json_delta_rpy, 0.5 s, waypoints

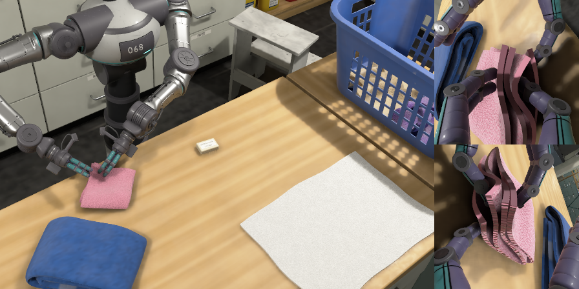R 356 -298 36, 76 50 -42, 58 -22 79, 78, tips 0 -28 96, 8 63 89, -8 60 91. L 366 -266 38, 22 -84 -49, -66 24 -71, 16, tips 0 14 96, 8 -13 97, -8 -14 96. Camera 1234 -649 1076, -53 46 -71, 61 79 5

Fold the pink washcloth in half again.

{"right": {"position": {"x": 0.0, "y": -0.1, "z": 0.0}, "rotation": {"roll": 0.1, "pitch": -0.1, "yaw": 0.0}, "index": {"index_x": 0.0, "index_y": 0.3, "index_z": 0.1}, "middle": {"middle_x": 0.0, "middle_y": 0.3, "middle_z": -0.2}}, "left": {"position": {"x": -0.5, "y": 0.5, "z": -1.4}, "grip": 0.00, "thumb": {"thumb_x": 0.0, "thumb_y": -6.0, "thumb_z": 0.3}, "index": {"index_x": 0.0, "index_y": 11.1, "index_z": 0.5}, "middle": {"middle_x": 0.0, "middle_y": 10.6, "middle_z": 0.0}}}
